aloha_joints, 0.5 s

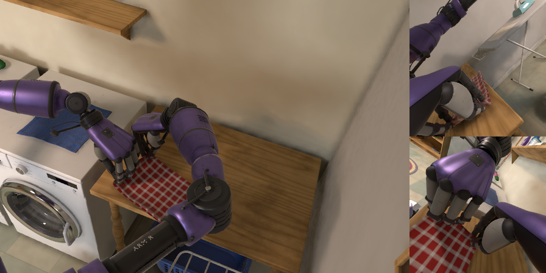R joints 101 33 -104 71 127 -56 -52, 880 -204 62, -2 -1 -100, 20 98 -1, 2, tips 26 65 218, 37 95 220, 7 93 220, -22 88 212, -49 92 191. L joints 94 13 -95 78 125 -49 -52, 713 -166 64, -3 -18 -98, 21 96 -18, 2, tips 27 -61 218, 38 -89 220, 7 -89 220, -22 -88 213, -48 -91 191. Torso joints 382. Camera -44 -713 1222, 68 19 -70, 36 -93 9
[1.635, 0.224, -1.658, 1.362, 2.174, -0.851, -0.907, 0.01, 0.027, -0.061, 0.218, 0.038, -0.089, 0.220, 0.007, -0.089, 0.220, -0.022, -0.088, 0.213, -0.048, -0.091, 0.191, 1.758, 0.583, -1.808, 1.245, 2.209, -0.986, -0.910, 0.01, 0.026, 0.065, 0.218, 0.037, 0.095, 0.220, 0.007, 0.093, 0.220, -0.022, 0.088, 0.212, -0.049, 0.092, 0.191, 0.382]

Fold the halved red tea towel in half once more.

[1.591, 0.263, -1.635, 1.305, 2.184, -0.913, -0.996, 0.00, 0.028, -0.087, 0.210, 0.036, -0.074, 0.214, 0.007, -0.081, 0.216, -0.022, -0.089, 0.213, -0.048, -0.091, 0.191, 1.706, 0.477, -1.783, 1.125, 2.196, -0.967, -0.929, 0.00, 0.028, 0.093, 0.209, 0.036, 0.080, 0.214, 0.008, 0.084, 0.216, -0.022, 0.088, 0.212, -0.048, 0.092, 0.191, 0.381]
